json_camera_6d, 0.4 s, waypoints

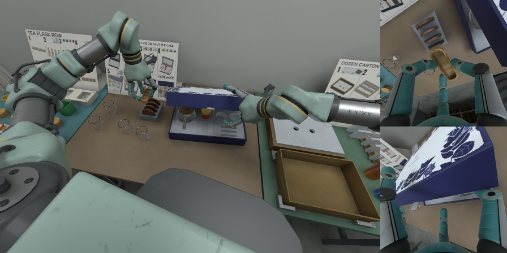R 167 -58 576, -33 -3 94, 35 92 15, 116, tips 0 -99 138, 40 28 147, -44 26 147. L -191 -133 623, 0 61 79, 99 9 -6, 31, tips 0 25 147, 18 -12 145, -19 -12 146. Base. Head 22 52. Camera 605, 0 -61 -80
{"right": {"position": [0.167, -0.058, 0.576], "rotation": [0.875, -0.383, 0.295, 0.353, 0.923, 0.152], "gripper": 0.116, "thumb": [0.000, -0.099, 0.138], "index": [0.040, 0.028, 0.147], "middle": [-0.044, 0.026, 0.147]}, "left": {"position": [-0.191, -0.133, 0.623], "rotation": [0.109, -0.789, 0.604, 0.994, 0.088, -0.064], "gripper": 0.031, "thumb": [0.000, 0.025, 0.147], "index": [0.018, -0.012, 0.145], "middle": [-0.019, -0.012, 0.146]}, "base": [0.000, 0.000, 0.000], "head": [0.380, 0.915]}

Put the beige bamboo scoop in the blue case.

{"right": {"position": [0.173, -0.117, 0.568], "rotation": [0.934, -0.280, 0.220, 0.282, 0.959, 0.021], "gripper": 0.116, "thumb": [0.000, -0.099, 0.138], "index": [0.040, 0.028, 0.146], "middle": [-0.044, 0.026, 0.147]}, "left": {"position": [-0.191, -0.133, 0.623], "rotation": [0.109, -0.789, 0.604, 0.994, 0.088, -0.064], "gripper": 0.016, "thumb": [0.000, 0.017, 0.144], "index": [0.019, -0.006, 0.144], "middle": [-0.020, -0.007, 0.145]}, "base": [0.000, 0.000, 0.000], "head": [0.382, 0.914]}
